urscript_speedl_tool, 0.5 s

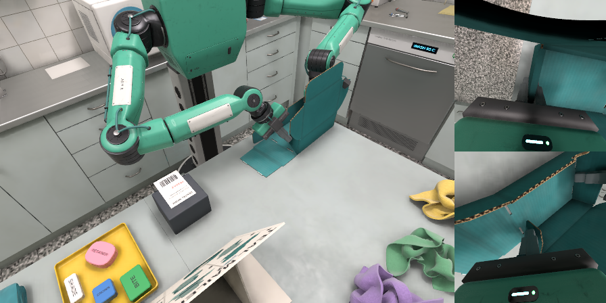R 147 580 662, 61 79 -1, 71 -54 45, 0. L 285 603 814, 6 100 -6, -75 1 -66, 9. Camera 625, -7 68 73, 100 10 0

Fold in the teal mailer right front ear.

speedl(in_tool([0.025, -0.120, -0.097, 0.04, 0.26, 0.21]), a=5) # right
rq_move(255) # right
speedl(in_tool([0.000, 0.000, 0.000, 0.00, 0.00, 0.00]), a=5) # left
rq_move(246) # left
